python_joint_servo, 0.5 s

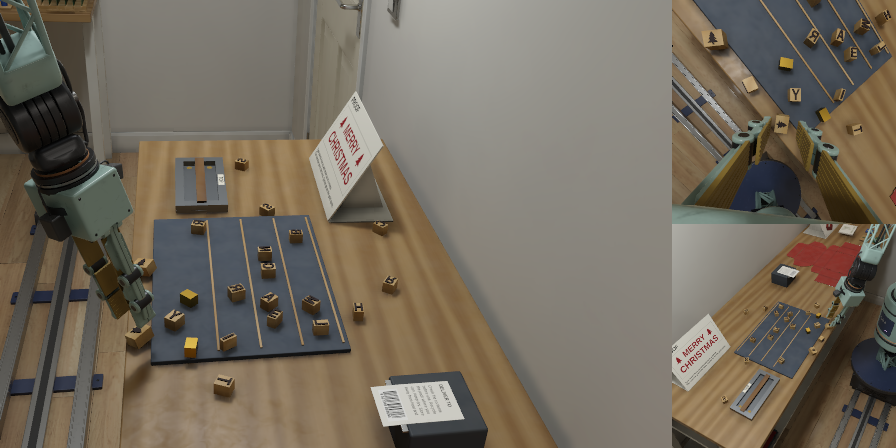R joints -13 19 143 -56 18 72, 524 30 77, 19 -22 -96, -11 -97 20, 45. Torso joints 6. Base. Camera -185 -690 820, 77 40 -51, 50 -86 7
arm.servo_j([-0.235, 0.330, 2.494, -0.971, 0.311, 1.256])
arm.gripper.move(0.045)
torso.move(0.006)
base.move(0.000, 0.000, 0.000)

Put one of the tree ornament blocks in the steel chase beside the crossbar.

arm.servo_j([-0.229, 0.373, 2.507, -1.119, 0.278, 1.422])
arm.gripper.move(0.036)
